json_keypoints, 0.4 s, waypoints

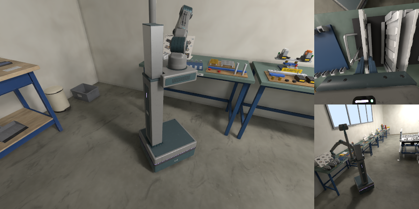R 379 530 126, 0 -1 -100, -66 75 -1, 11. Base. Camera -560 -919 569, 36 74 -57, 90 -44 0
{"arm": {"points": [379.3, 531.4, 246.2, 389.1, 518.2, 126.3, 368.4, 541.9, 126.1]}, "base": [0.0, 0.0, 0.000]}

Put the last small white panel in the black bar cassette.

{"arm": {"points": [379.1, 531.2, 235.9, 385.4, 522.7, 116.0, 372.2, 537.8, 115.9]}, "base": [-0.1, 0.0, 0.000]}
